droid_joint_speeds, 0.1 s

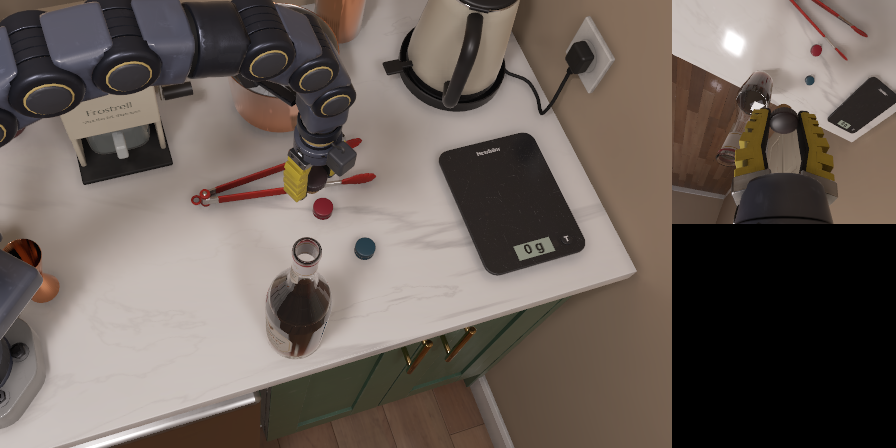R joints -49 11 1 18 -1 24 69, 299 335 1196, 0 1 -100, 34 94 1, 29. Camera 444 -55 1933, -11 42 -90, 89 45 10

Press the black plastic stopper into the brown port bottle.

[0.17, -0.10, 0.07, -0.04, -0.12, 0.15, -0.22, 0.78]
